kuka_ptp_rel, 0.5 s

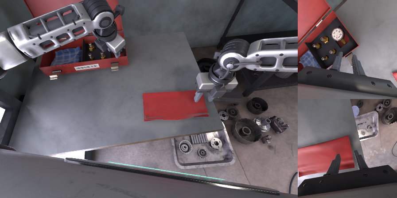R joints 87 39 -116 104 -99 62 -124, 403 -156 32, -1 4 -100, 19 -98 -4, 42. L joints 59 39 -66 96 46 -87 17, 530 207 98, 36 11 -93, -50 -82 -29, 30. Torso joints 460. Base. Head 8 60. Camera 106 9 497, 50 7 -87, 14 -99 0

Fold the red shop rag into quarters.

R: PTP_REL {A1 -1.55, A2 -0.75, A3 -1.63, A4 -1.48, A5 -1.60, A6 -3.03, A7 0.64}
L: PTP_REL {A1 -0.19, A2 0.00, A3 -0.10, A4 -0.09, A5 -0.17, A6 0.26, A7 0.04}
SET_torso({t1 2.1})
